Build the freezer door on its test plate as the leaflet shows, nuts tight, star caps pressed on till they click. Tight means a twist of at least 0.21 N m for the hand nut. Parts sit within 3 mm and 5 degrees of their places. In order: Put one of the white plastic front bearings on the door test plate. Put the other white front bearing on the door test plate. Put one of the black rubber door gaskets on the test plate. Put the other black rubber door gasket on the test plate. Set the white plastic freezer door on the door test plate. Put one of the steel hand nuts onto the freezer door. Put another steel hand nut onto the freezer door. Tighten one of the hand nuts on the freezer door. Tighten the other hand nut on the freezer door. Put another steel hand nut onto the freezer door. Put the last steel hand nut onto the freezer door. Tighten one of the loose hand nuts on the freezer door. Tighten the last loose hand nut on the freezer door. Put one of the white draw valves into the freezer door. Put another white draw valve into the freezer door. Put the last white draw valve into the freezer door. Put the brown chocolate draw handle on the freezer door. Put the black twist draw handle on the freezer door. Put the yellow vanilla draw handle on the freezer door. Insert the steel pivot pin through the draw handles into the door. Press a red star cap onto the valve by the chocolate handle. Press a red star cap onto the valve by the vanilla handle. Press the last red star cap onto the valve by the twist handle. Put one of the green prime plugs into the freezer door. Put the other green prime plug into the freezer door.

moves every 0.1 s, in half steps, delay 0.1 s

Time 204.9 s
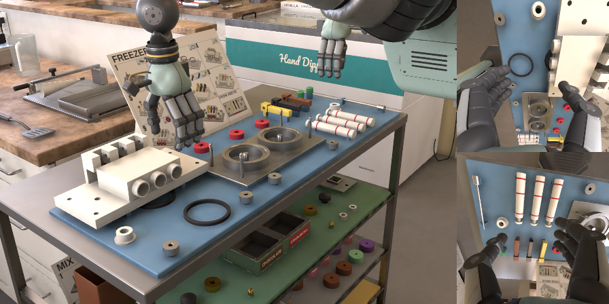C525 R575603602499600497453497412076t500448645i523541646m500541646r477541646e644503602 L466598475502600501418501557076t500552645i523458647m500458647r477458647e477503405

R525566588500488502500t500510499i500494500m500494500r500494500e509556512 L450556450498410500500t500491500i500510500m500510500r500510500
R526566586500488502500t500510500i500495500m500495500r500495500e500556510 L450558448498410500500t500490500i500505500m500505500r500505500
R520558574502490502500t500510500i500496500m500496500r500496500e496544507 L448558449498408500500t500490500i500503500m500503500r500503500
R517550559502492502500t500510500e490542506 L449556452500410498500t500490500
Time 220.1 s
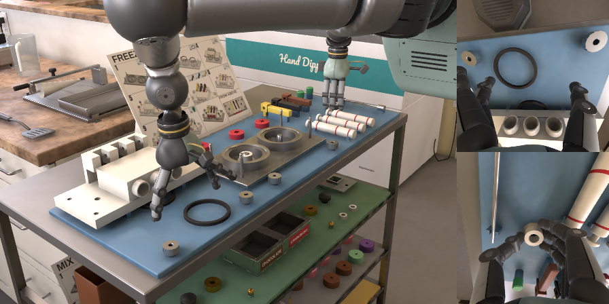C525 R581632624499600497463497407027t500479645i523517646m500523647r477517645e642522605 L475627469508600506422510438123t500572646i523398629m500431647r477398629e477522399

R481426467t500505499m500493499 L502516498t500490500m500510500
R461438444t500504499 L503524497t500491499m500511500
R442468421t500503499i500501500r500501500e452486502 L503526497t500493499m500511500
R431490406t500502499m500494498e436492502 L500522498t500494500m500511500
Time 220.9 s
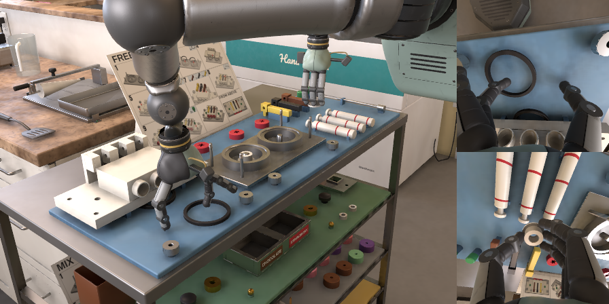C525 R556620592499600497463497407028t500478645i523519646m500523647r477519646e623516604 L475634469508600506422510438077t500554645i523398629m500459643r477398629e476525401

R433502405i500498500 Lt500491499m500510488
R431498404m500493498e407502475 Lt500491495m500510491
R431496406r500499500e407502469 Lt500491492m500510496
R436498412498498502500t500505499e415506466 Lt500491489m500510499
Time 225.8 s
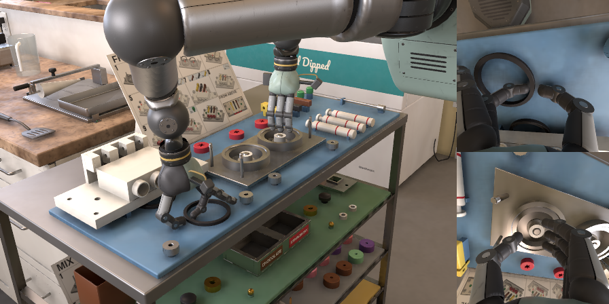C525 R535621561497600497471496404039t500472645i523525646m500529646r477525646e597518596 L475640469509599506422511438011t500516629i523400631m500488631r477399630e475529402

R585446548502456498500t500489500i500512501m500511501r500512501 Lt500497500m500505500
R597450553502450498500t500488500i500512500m500511500r500512500 Lt500496501m500505500
R601452552502450498500t500487500i500512500m500512500r500512500 Lm500499500
R601452552502450498500t500487500i500512500m500512500r500512500e609470517 Lt500496500
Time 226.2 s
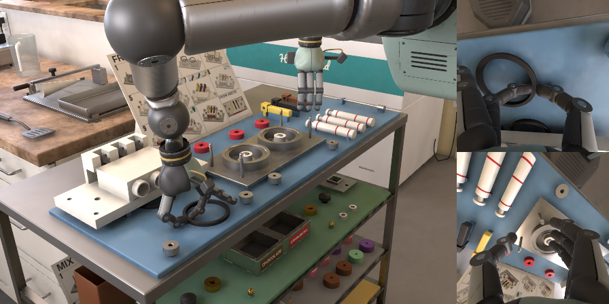C525 R553611571498600498502498400061t500461645i523538647m500540647r477537647e612511601 L475640469509599506422511438004t500513629i523400631m500492631r477399630e475529402

R595452550502452498500t500487500i500512500m500512500r500512500e607474508 Lt500498499i500498498m500506497r500499499
R595450550502450498500t500488500i500512500m500511500r500512500e609480500 Lt500494496i500501500m500515492r500502501
R592450547503452497500t500488500i500511500m500511500r500511500e602478492 Lt500490493i500504503m500521486r500505504
R581458543503458497500i500508499m500506499e587478487 Lt500489492i500506504m500520486r500507505
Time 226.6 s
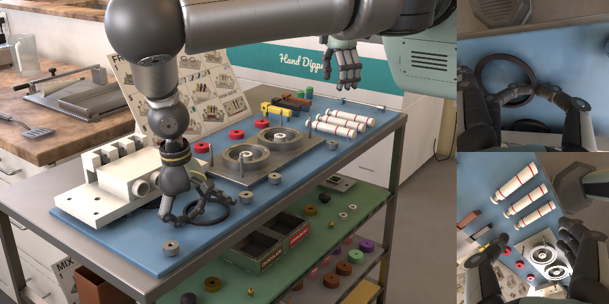C525 R576599583499600499543500410093t500446645i523554647m500556647r477554647e644505602 L475640469509599506422511438001t500512629i523404635m500494630r477403634e475529402

R566466535500466498500m500502499e571490485 Lt500487491i500505503m500520486r500505504
R547476527500476498500 Li500504503r500504503
R531482519502484498500 Li500503502r500504503
R518488510502490498500 Lt500487491i500503502
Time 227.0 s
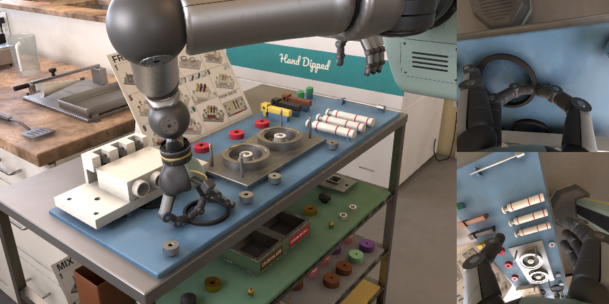C525 R587593590500600500560500420099t500441645i523558646m500558646r477557647e658504600 L475640469509599506422511438000t500513629i523408638m500495630r477407637e475529402

R511492505500494498500
R508496502
hold
hold
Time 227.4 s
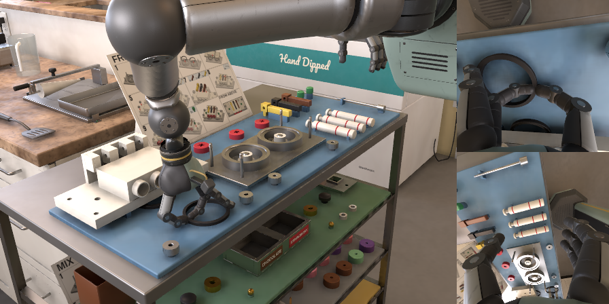C525 R589592591500600500562499422100t500441645i523558646m500558646r477557647e659505599 L475640469509599506422511438000t500513629i523408638m500495630r477407637e475529402

hold
hold
hold
R499498496
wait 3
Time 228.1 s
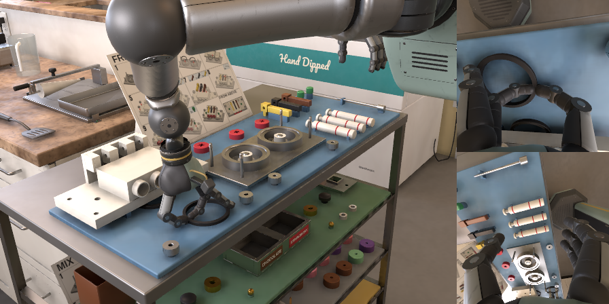C525 R589592590500600500562500422100t500441645i523558646m500558646r477557647e659504600 L475640469509599506422511438000t500513629i523408638m500495630r477407637e475529402

L502476498
L502448498
L507418506
L516400518
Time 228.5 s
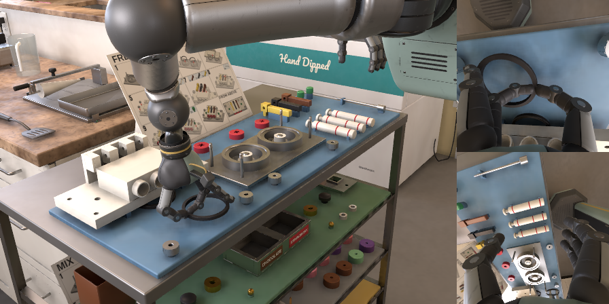C525 R588592590501600500562499422100t500441645i523558646m500558646r477557647e659505600 L475633469509599506422511438000t500513629i523408638m500495631r477407638e476525399

L535418553e487468538
R502500500 L552450588e474472586
L560478608e470480612
L562494615e478492626
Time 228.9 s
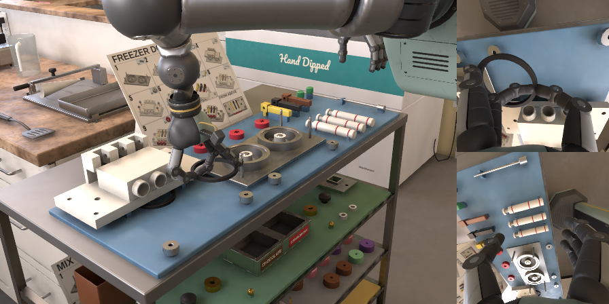C525 R589592590500600500562500422100t500441645i523558646m500558646r477557647e658504600 L484618483508599507422511438000t500513629i523408638m500495631r477407638e472520413

L565500611e487496628
L566498607
L564496605
L560498606
